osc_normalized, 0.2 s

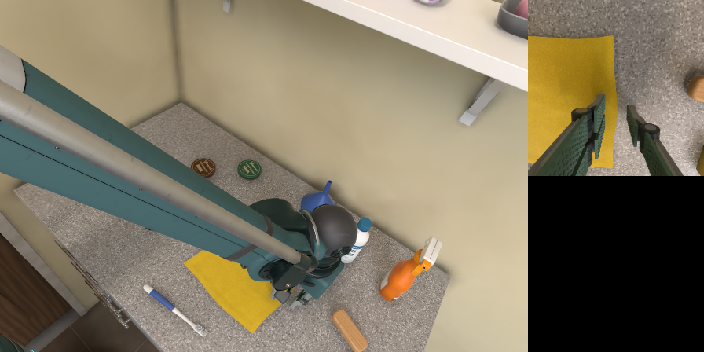R 595 -386 946, 0 6 -100, -7 -100 -6, 36. Camera 281 -441 1672, 58 34 -74, 61 -78 12

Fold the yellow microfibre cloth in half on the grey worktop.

[-0.001, 0.000, -0.028, 0.000, 0.000, 0.000, 0.57]
